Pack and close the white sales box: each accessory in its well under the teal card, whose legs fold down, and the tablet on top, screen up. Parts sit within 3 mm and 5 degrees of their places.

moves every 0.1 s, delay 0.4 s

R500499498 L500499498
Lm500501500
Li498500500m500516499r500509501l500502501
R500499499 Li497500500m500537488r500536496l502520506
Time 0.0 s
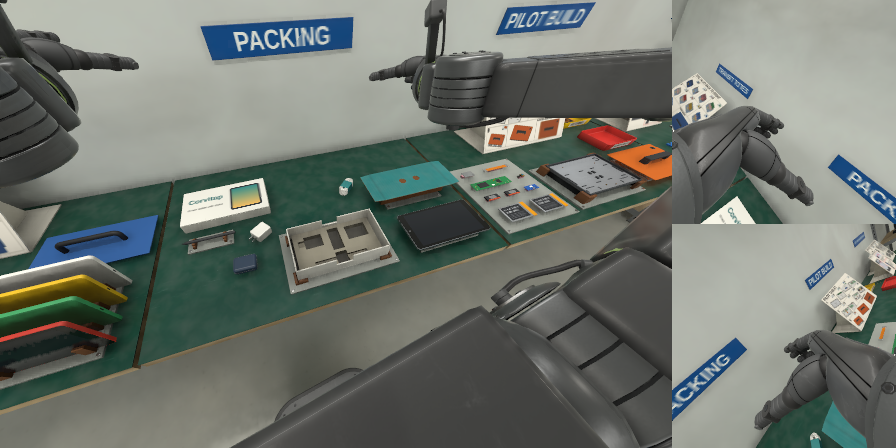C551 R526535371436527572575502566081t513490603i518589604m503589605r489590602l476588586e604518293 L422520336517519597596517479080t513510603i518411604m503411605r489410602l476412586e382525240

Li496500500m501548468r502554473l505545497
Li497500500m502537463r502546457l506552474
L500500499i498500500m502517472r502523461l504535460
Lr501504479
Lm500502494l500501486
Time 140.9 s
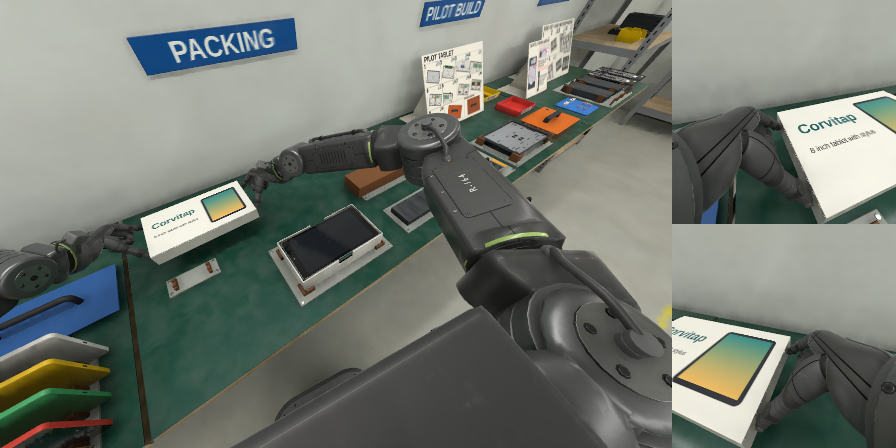C551 R441610366448577463442500582062t511489603i513589604m505537562r491534555l482533550e542552333 L388609327551577538559500419061t512511603i513411604m505464563r492466555l482467550e374562218

R559495484t517502500e557503482 L573494494t513497501
R559497484e556505478 L573495494
R559497484 L573496493501503499500t514497501
R559498484 L572496493t515497501i508505502
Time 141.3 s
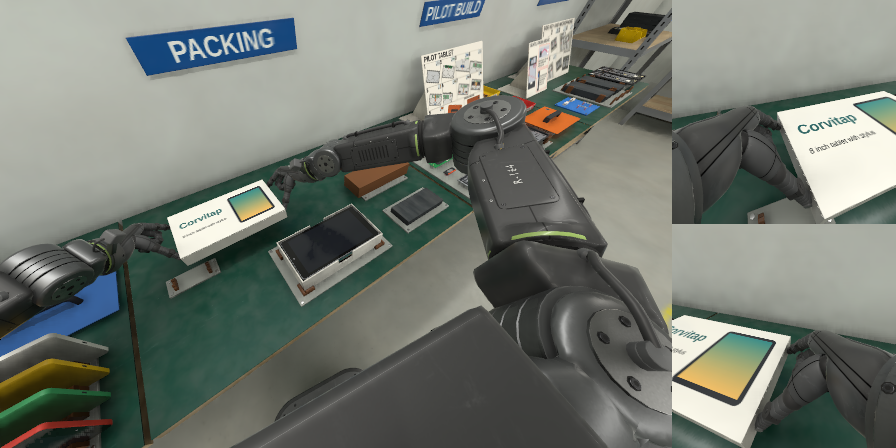C551 R461607362447577464443500582062t512489603i513590604m505537562r491534555l482533550e562546331 L408606325551577537559500419061t510511603i513410604m505464563r492466555l482467550e374563219

R559498484498500500500t518503500i508498501 L572497493
R559499484 L572498493e520521546
R558501484 L571499493i509506503e524520549
R556502484t517503501 L569500493500502499500t514496501e527520550
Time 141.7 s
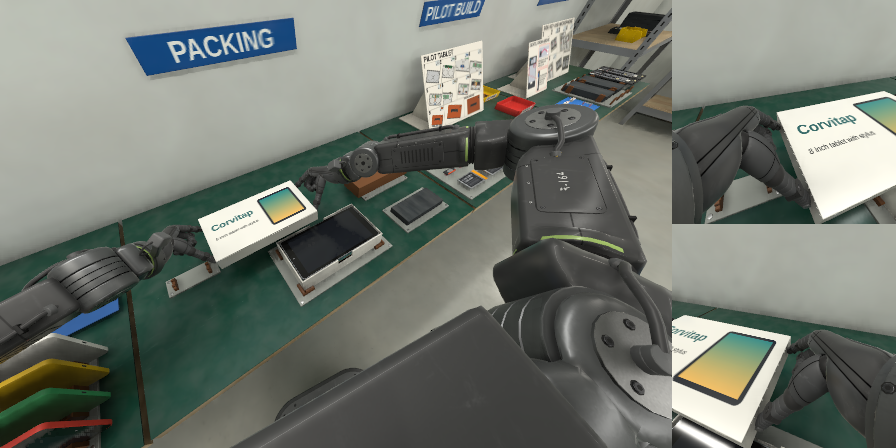C551 R482605359447577464443500582062t512489603i513590603m505537562r491534555l482533550e581547324 L429604322551577537559500419062t509511603i512410603m505464563r492466555l482467550e375567225

R550503485i507497502 L563501494i509507503e529520547
R543504486t516504501 L556502495e529519542
R531507488i507496502 L544506496i509508503e526517532
R520513490 L533513497t513496501e520516521
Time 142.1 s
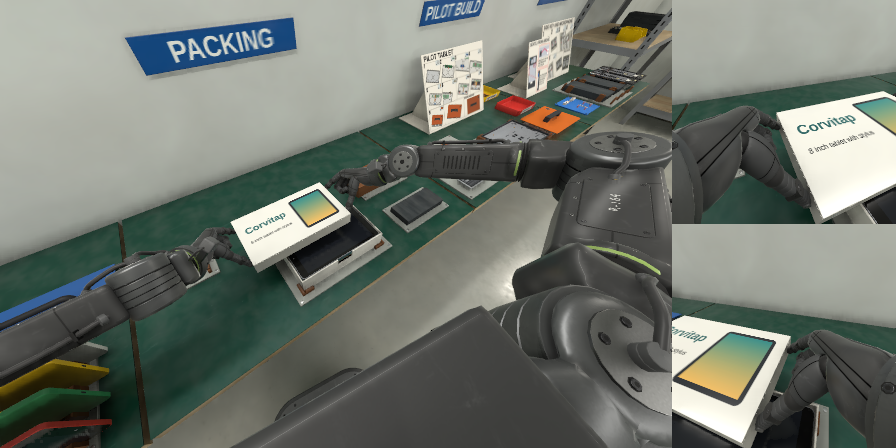C551 R503605356447577464444500583063t511489603i513590603m505537562r491534555l482533550e598550311 L449604319552577537558500419062t510511603i512410603m505464563r492466555l482467550e380573237

R509514491t517504501 L521514499
R501511492i507496502 L513510500t510495501i509509503
Rt517505501 L509505501t508495502i510509504
Ri508495502 Lt506495501i510510504
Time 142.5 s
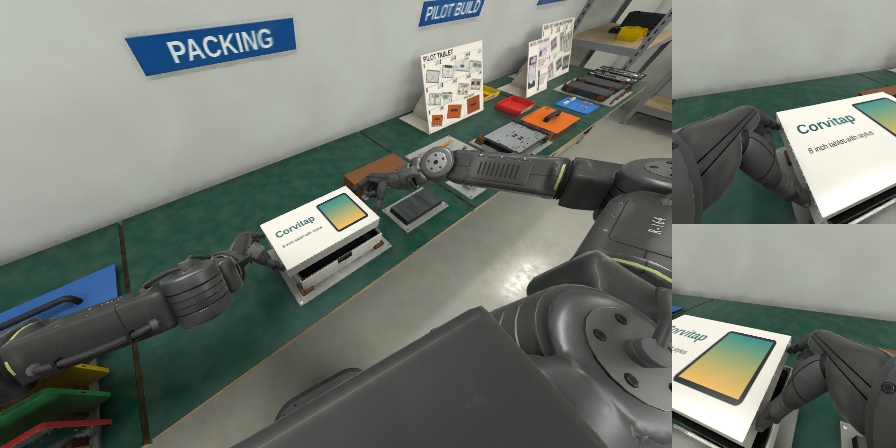C551 R519606354447577464444500583062t511489603i513590603m505537562r491534555l482533550e607553300 L466605317552577536558499418062t509511603i512409603m505464563r492466555l482467550e388578250

Lt509495501
Rt518505501i508494502 L506500501501502499500t505495501i510511504
Rt517505501 Lt508495501i510511504
Ri508493502 Lt508496501i510512504
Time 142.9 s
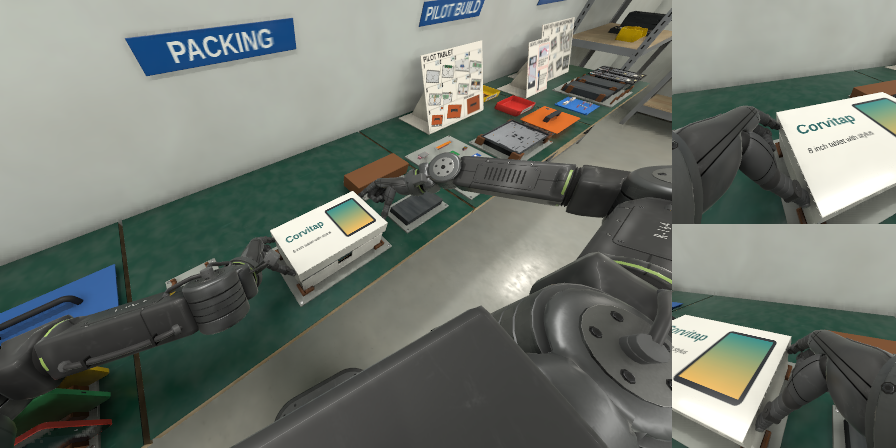C551 R523609353447577463444501583062t511489603i512590603m505537562r491534555l482533550e609553299 L470608316552577536558499418061t509510602i512409603m505464563r492466555l482467550e391581252

Lt509497501
Ri508491503 Li511513505
Rt515507502i507490504 Li511514505
Ri507488504
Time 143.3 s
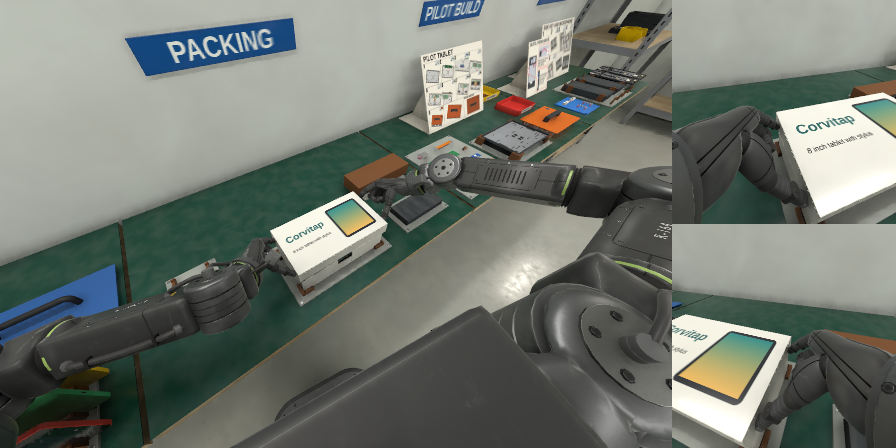C551 R523609353447577464444500583063t512489603i513591603m505537562r491534555l482533550e609553298 L470608316552577536558499419061t507510602i512408603m505464563r492466555l482467550e391582252

Ri507486504 Lt505496501
Rt515508502i508486504 Lt508496501i511513504
Rt514509503 Li511513504
Rt514510503 Lt508495502
Rt514511503
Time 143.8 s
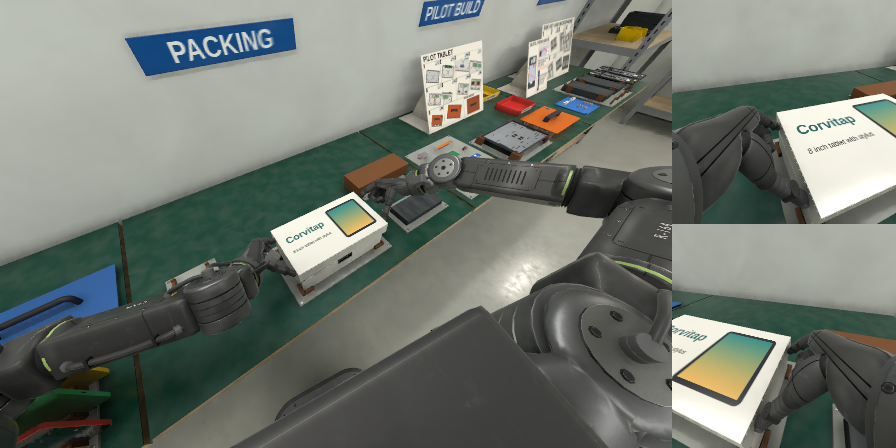C551 R523610353447577464444501583063t512487602i512589603m505537562r491534555l482533550e609553298 L470608316552577536558499419061t508511601i512410603m505464563r492466555l482467550e391582252

hold
Rt514511503 Li511514504
Rt514512503
hold
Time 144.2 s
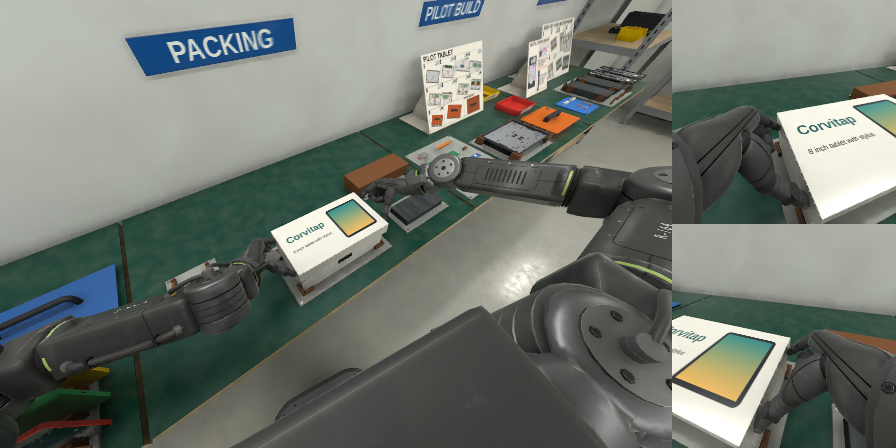C551 R523609353447577464445501583063t513487602i512588604m505537562r491534555l482533550e609553298 L470608316552577536558499419062t508512601i512410604m505464563r492466555l482467550e391582252

Rt514513503
hold
R492500495500498500500t514514503i509487503 L506501501501502499500i512514504
R491500496500497500500 L506502501i512515504
R491501496t514514503 L506504501501501499500
R491503495 L506505501501502499500
R492505494500498500500 L506506501
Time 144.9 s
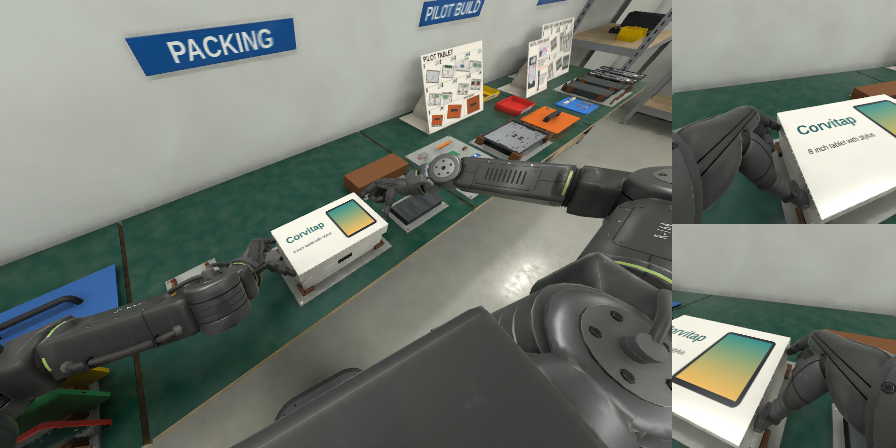C551 R523610353447577464444501583062t513488603i512588604m505537562r491534555l482533550e609553298 L470608316552577537558499419061t508511601i512410603m505464563r492466555l482467550e391582252

R493506493t514515503 L506506501
Li511516504
hold
Rt513515503
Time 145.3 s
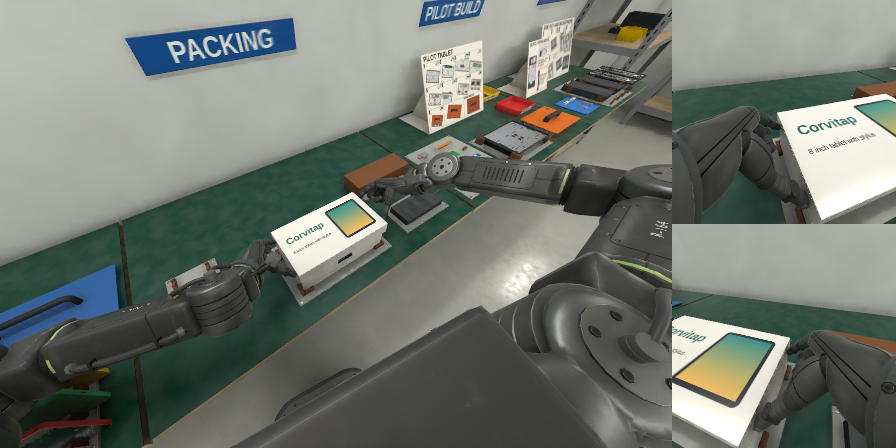C551 R523610353448577463443501582062t513488603i512588604m505537562r491534555l482533550e608553299 L470609316552577538560499420061t508511601i513410603m505464563r492466555l482467550e391583252

Rt513514503
Li511515504
Ri509489503
Rt513511502
hold
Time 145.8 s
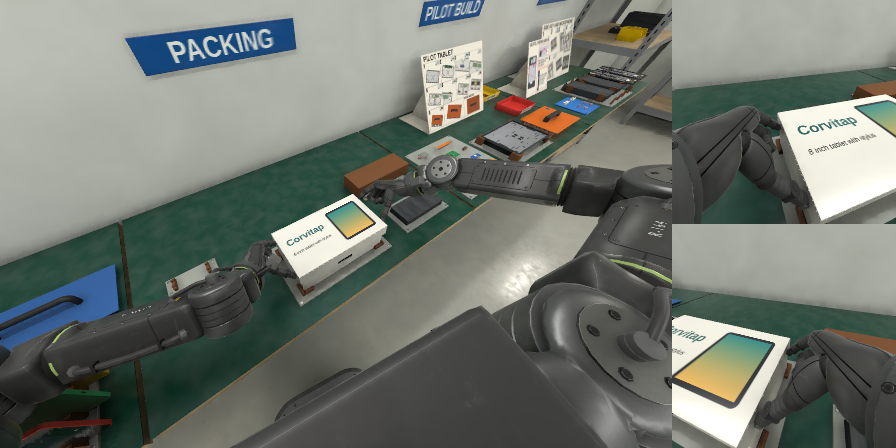C551 R523611353448577464443500582058t513491604i512586604m505537562r491534555l482533550e608553300 L469611316552577538560499420061t508511601i513411604m505464563r492466555l482467550e391584251

Rt512509502
hold
Rt512508502
Rt512507502
hold
Rt512506502
Rt512506501
Rt512505501 Li509514503
hold
Rt512505501
Rt512505501
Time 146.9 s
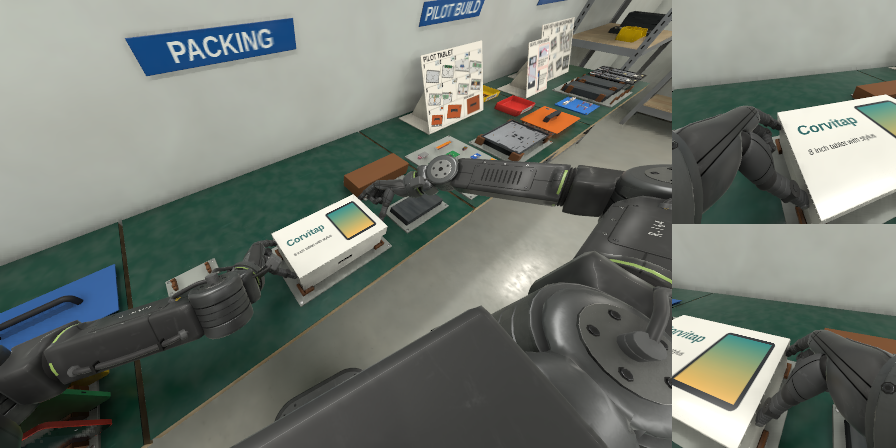C551 R523611353448577464443500582056t513492604i513584605m505537562r491534555l482533550e608553300 L470611316552576538559499420061t508511601i514411604m505464563r492466555l482467550e391584251

hold
Li508513504
hold
Rt511505501
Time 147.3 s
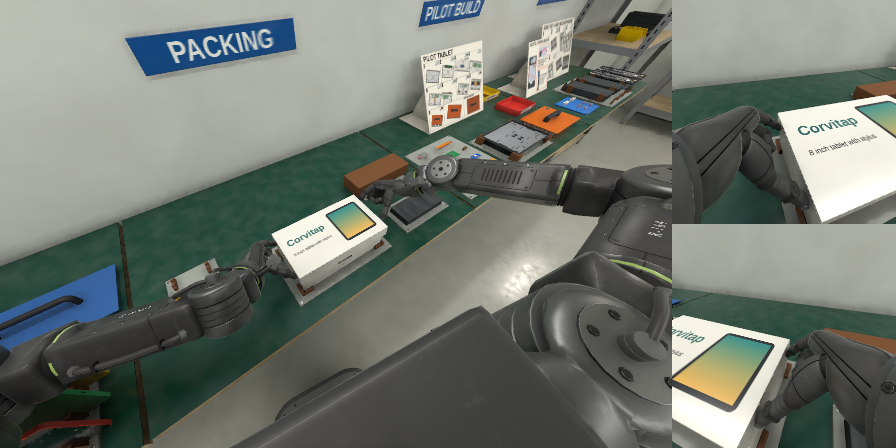C551 R523611353448577464443500582057t513490603i513583605m505537562r491534555l482533550e608553300 L470611316552576538559499420061t508512601i514412604m505464563r492466555l482467550e391584251

Li508513503
hold
Rt510505502
hold
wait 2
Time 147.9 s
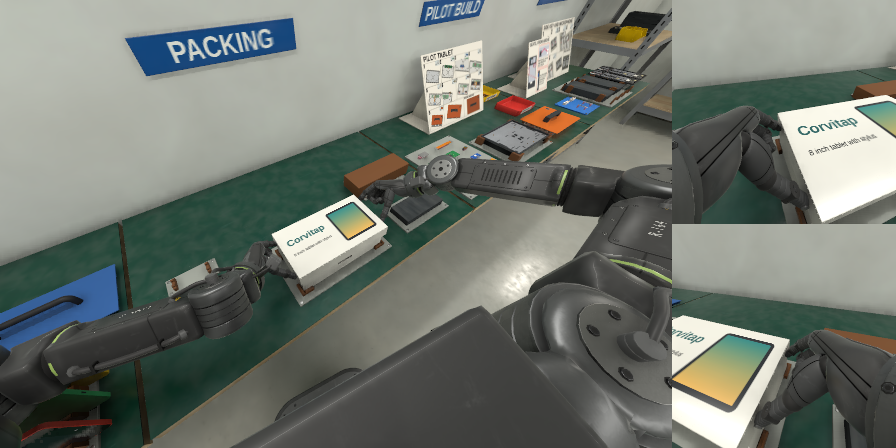C551 R523611353448577464444500583057t513490603i513583605m505537562r491534555l482533550e608553300 L470611316552576538559499420061t508512601i513412604m505464563r492466555l482467550e391584251

R491500495t509504501 L506501502501502499500
R491501496500497500500 L506502502
R491502495 L506503502
R491503494 L506504502501502499500
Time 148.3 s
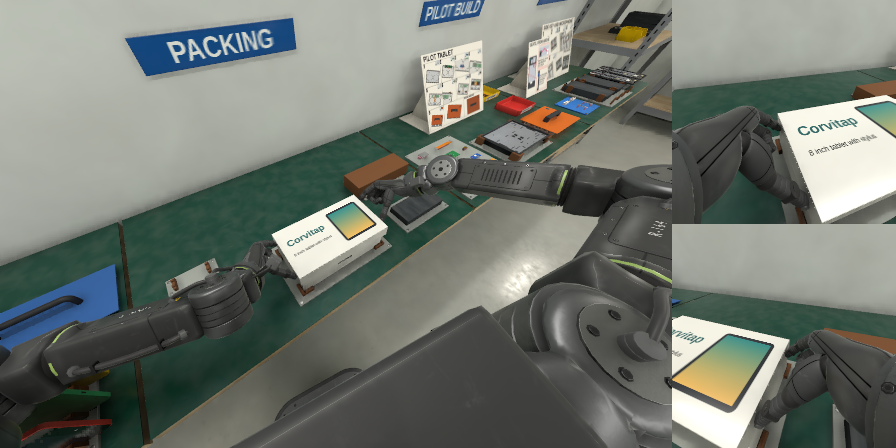C551 R523611354448577464444501583057t513490603i513583605m505537562r491534555l482533550e608553300 L470611316552577538559499420061t508512601i513412604m505464563r492466555l482467550e391584251

R492504493 L506504502
R492505493 L506505502
R493509493 L506509502
R493514493 L506513502
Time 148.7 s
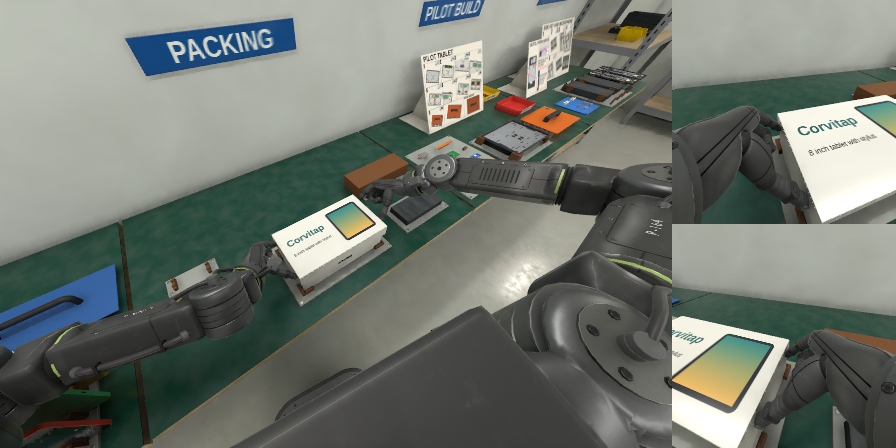C551 R522612354448578464443501582057t513490603i513583605m505537562r491534555l482533550e607553300 L470611316552576538560499420061t508512601i513412604m505464563r492466555l482467550e391584251

R492518493 L506517502
R490519493t509502500 L505520501
R497493499500500500500i507491502 L497499499500500500500
Rt509501500
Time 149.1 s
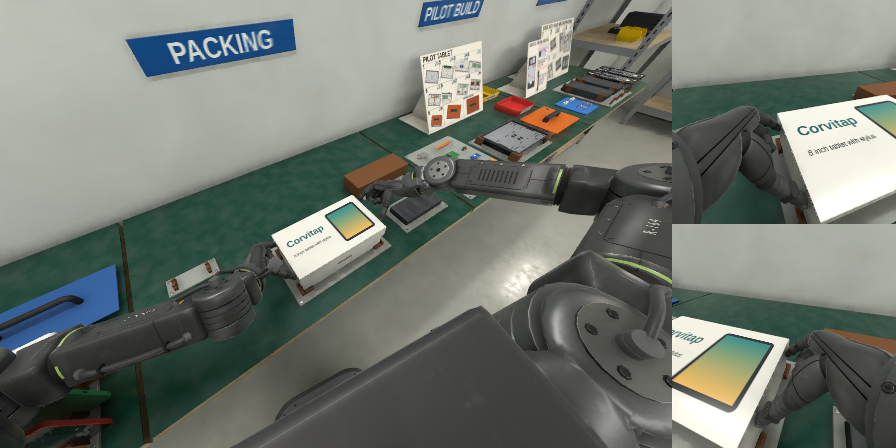C550 R522613355448577465443499582057t513491604i514584605m505537562r491534555l482533550e606554301 L469613317551576540560501420061t507511601i513412604m505464563r492466555l482467550e391585251

Ri506491502
Rt507502500i505492502
Rt506502500i504492502 L501501499t505495501
Rt505503500i503493501 Lt506495501
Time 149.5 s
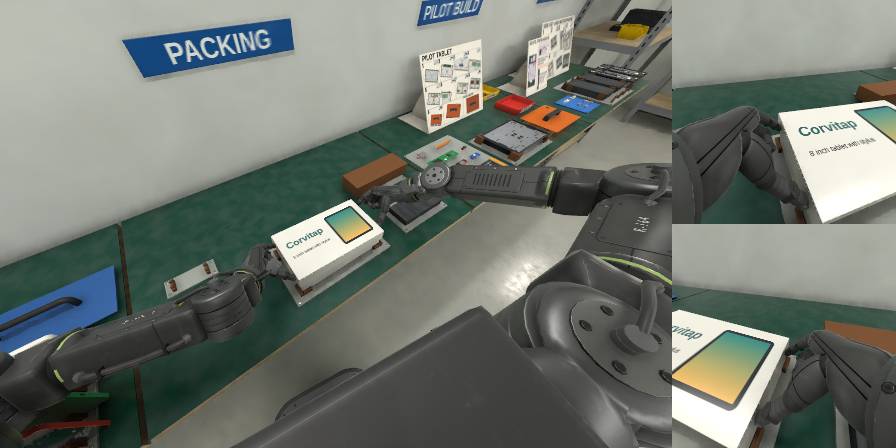C551 R521616354447577464444500583057t514491603i516584605m505537562r491534555l482533550e604555302 L467613316551576540561501421060t509511601i515414605m505464563r492466555l482467550e389585249

Rt505502500i502493501 Lt504495501
R495498495t503502500i501494501 Lt506496502i505509502
Ri501495501
Rt503501500i501496501 Lt504497501
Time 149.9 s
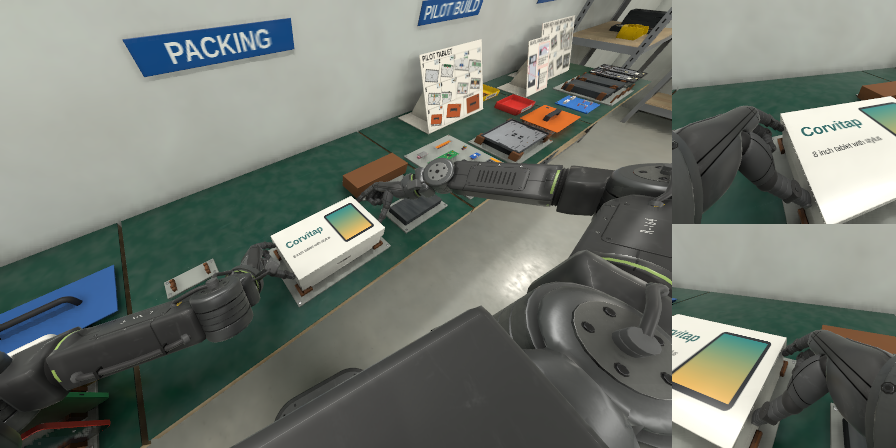C551 R522614355447577465444500583056t517491603i518582606m505537562r491534555l482533550e605554301 L467613316550577540562501421059t510511601i516416605m505464563r492466555l482467550e389585249

Rt502501500i501496501 Lt506497501i504509502
Ri501496501 Lt505497501
Rt501501500i500497501 Lt506497501
Ri500497500 Lt504497501i503508502
Rt502501500i499498500 Lt506497501
Ri500499500 Lt505497501
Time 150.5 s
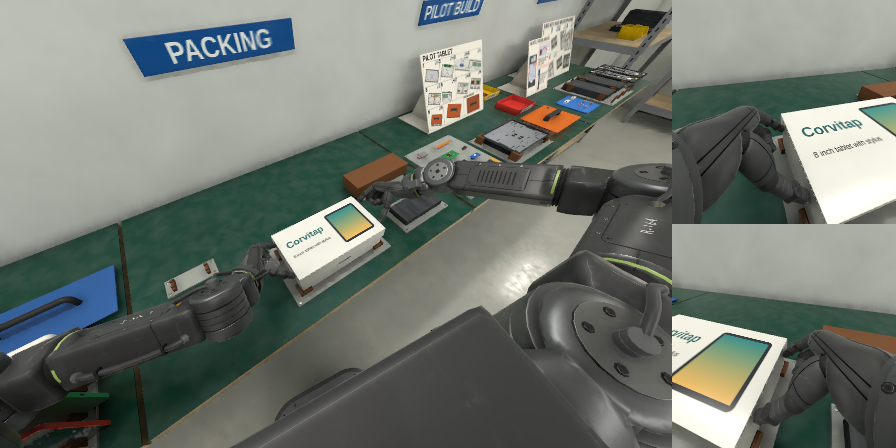C551 R522614355447577465444500583054t514492603i516580606m505537562r491534555l482533550e606554301 L467613316550576540561501421057t510509602i516416606m505464563r492466555l482467550e390585249

Rt504501500 Li502509501
Ri501500500 Lt506498500i502508501
hold
Li501507501
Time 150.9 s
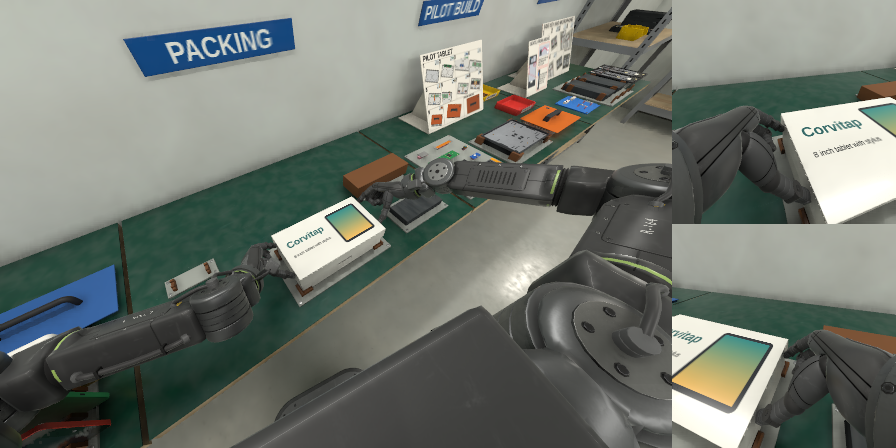C551 R522614354447577464444500583054t513492603i513580606m505537562r491534555l482533550e606554301 L468613316551576540561501421056t510509603i516416606m505464563r492466555l482467550e390585249

Ri501501500 Li501507502
Li501507502
Rt504501500 Li501506501
Li500506501
Li500505500
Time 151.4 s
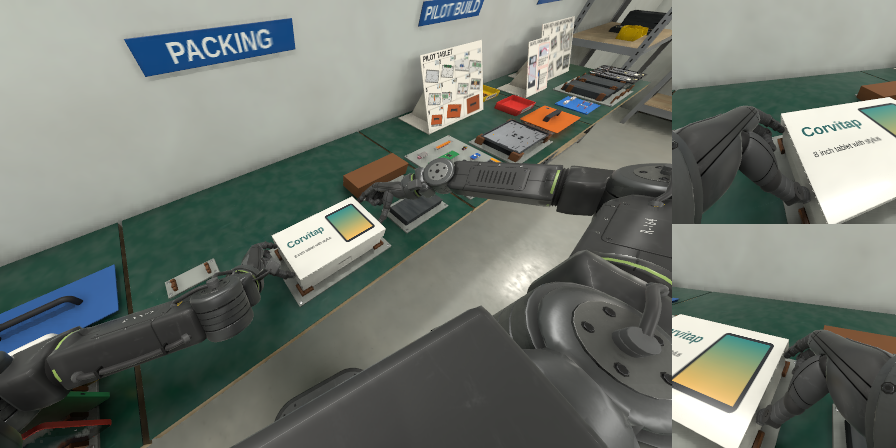C551 R522614355448577464443500582054t512493603i513581606m505537562r491534555l482533550e606554301 L468613316551576540561501421054t510508602i515418606m505464563r492466555l482467550e390585249

hold
Li501503500
Ri501501500 L501501499500500499500
hold
Li502502501
hold
Ri502502499 Li502503501
hold
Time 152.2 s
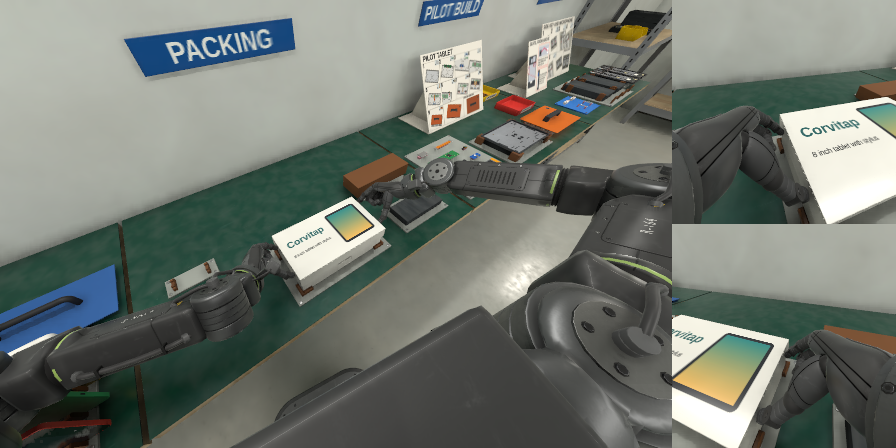C551 R522614354448577464443500582054t512493603i513582606m505537562r491534555l482533550e606554301 L468613316551576540560501420052t509507602i513421606m505464563r492466555l482467550e390585249

Li502502501
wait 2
Ri501500500 Li503501500
Ri501499501 Li503500500
Ri501498501 Li503499500
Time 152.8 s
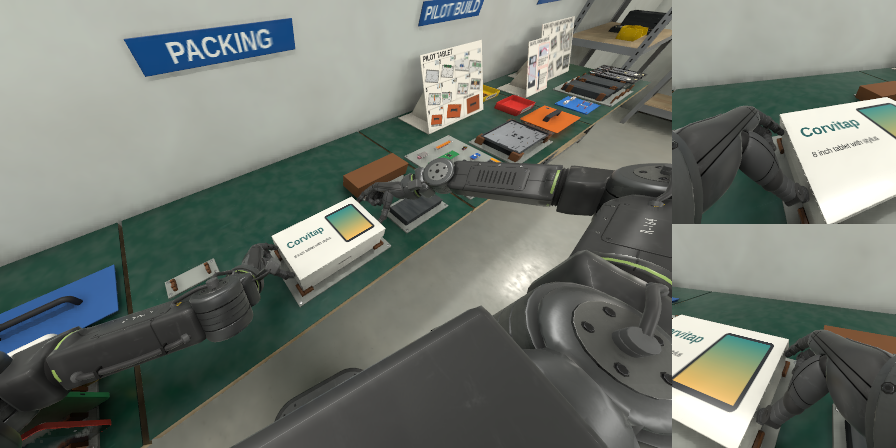C551 R522614354448577464443500582054t512493603i513583605m505537562r491534555l482533550e606554301 L468613316551576540560501420052t509507602i513421606m505464563r492466555l482467550e390585249

Ri501497501
Li503499500
hold
Ri502497501 Li503498499
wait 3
Ri501497501
Li502500501
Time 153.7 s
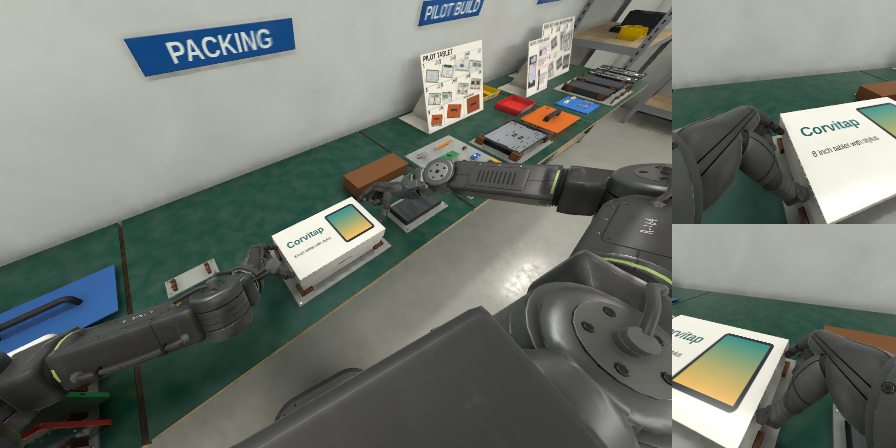C551 R522614354448577464443500582054t513493603i513582605m505537562r491534555l482533550e606554301 L468613316551576540560501420052t510507602i513420606m505464563r492466555l482467550e390585249

Li502501501
Li502502501
hold
Ri502498500
hold
Ri502499500
hold
Li501502500
